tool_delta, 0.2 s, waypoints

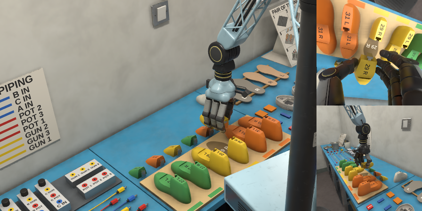R 149 938 1371, -6 100 -5, -60 -7 -80, 48, tips 0 -43 175, 30 37 178, 0 28 183, -30 28 182. Camera 1067, -5 53 85, 100 9 0

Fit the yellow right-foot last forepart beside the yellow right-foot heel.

R528515503498500500485t500520496i500500500m500486497r500486496
